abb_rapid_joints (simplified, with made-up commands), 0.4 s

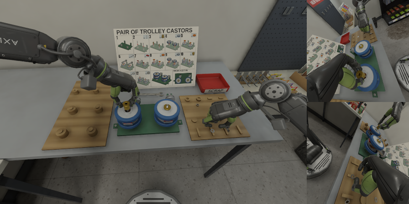R joints 31 63 -26 115 99 -81 -47, 373 -243 36, 0 0 -100, 10 99 0, 12, tips 17 28 106, 18 66 108, 6 43 74, -10 40 66, -21 39 59. L joints 139 36 -141 116 -43 30 158, 408 94 141, -6 3 -100, -41 91 6, 20, tips 15 -25 125, 24 -59 125, 6 -61 125, -10 -43 56, -22 -42 51. Torso joints 380. Base. Head 0 48. Camera 101 -1 489, 67 0 -75, 0 -100 0
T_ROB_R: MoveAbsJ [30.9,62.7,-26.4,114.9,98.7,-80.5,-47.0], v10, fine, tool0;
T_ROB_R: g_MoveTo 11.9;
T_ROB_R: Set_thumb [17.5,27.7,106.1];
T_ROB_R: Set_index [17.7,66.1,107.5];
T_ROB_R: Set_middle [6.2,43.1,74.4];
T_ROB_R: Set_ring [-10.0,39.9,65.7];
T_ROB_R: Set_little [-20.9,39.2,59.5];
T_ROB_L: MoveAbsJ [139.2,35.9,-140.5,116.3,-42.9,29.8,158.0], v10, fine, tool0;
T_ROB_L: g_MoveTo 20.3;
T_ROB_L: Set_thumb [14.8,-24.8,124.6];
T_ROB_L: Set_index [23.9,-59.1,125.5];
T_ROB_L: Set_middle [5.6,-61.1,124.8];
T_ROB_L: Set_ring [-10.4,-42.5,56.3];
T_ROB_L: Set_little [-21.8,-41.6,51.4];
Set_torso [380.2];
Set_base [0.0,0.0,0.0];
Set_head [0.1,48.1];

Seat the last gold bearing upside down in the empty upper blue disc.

T_ROB_R: g_MoveTo 12.1;
T_ROB_R: Set_thumb [17.5,27.3,106.6];
T_ROB_R: Set_index [17.6,66.2,107.6];
T_ROB_R: Set_middle [6.1,43.1,74.4];
T_ROB_R: Set_ring [-10.1,40.4,65.1];
T_ROB_R: Set_little [-21.0,39.2,59.0];
T_ROB_L: MoveAbsJ [138.5,35.6,-141.4,116.9,-43.6,28.2,158.1], v30, fine, tool0;
T_ROB_L: g_MoveTo 5.8;
T_ROB_L: Set_thumb [15.8,-37.3,121.9];
T_ROB_L: Set_index [22.6,-51.9,123.1];
T_ROB_L: Set_middle [6.6,-58.1,123.8];
T_ROB_L: Set_ring [-10.6,-42.8,56.0];
T_ROB_L: Set_little [-21.4,-41.6,51.4];
Set_base [0.0,-0.1,0.0];
Set_head [0.2,48.0];
